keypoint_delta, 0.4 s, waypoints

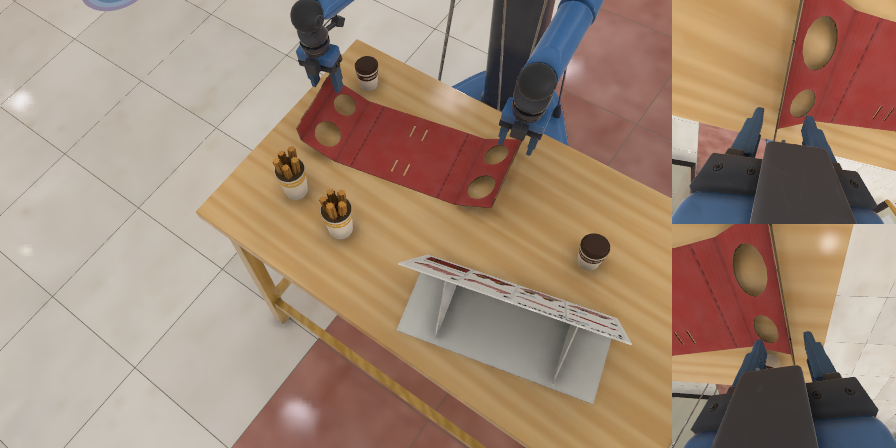R -187 1341 1118, 6 100 -4, -90 7 44, 55. L 250 1342 901, -7 100 4, -89 -7 45, 56. Camera 1436, -11 88 47, 99 12 0

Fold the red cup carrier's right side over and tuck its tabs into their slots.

R498494502504500499496500503 L494487502498498501498499501
